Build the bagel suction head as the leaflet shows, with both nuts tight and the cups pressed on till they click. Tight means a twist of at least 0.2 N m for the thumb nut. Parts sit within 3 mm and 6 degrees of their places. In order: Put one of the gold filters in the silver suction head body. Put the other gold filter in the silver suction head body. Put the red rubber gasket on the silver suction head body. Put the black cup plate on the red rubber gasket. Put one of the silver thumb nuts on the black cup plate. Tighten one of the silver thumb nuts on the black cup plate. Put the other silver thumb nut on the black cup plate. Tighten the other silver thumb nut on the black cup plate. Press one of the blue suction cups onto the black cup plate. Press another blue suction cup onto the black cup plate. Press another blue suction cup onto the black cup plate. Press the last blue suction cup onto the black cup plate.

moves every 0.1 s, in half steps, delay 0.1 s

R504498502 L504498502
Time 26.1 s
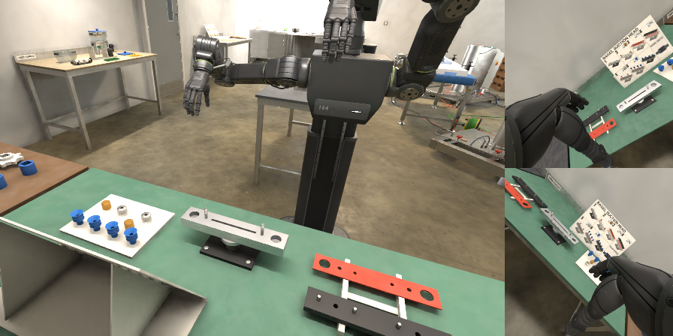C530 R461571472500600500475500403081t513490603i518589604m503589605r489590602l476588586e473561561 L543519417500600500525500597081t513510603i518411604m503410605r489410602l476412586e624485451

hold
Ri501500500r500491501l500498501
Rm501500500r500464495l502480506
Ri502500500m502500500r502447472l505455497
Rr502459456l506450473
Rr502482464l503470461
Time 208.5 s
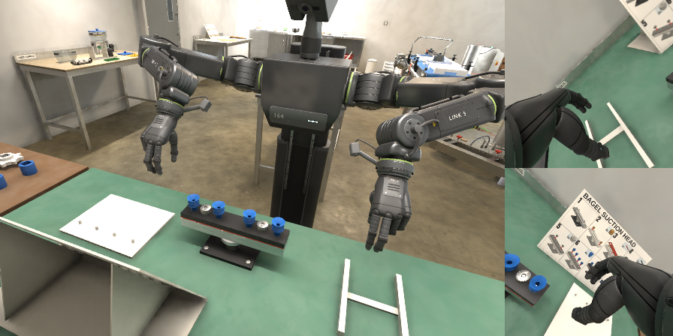C530 R451581394500600500463500407050t513508604i520571605m505571605r492534555l482533550e424532483 L563591352500600500532500595066t512500605i520422606m505421605r492466555l482467550e640533404

done
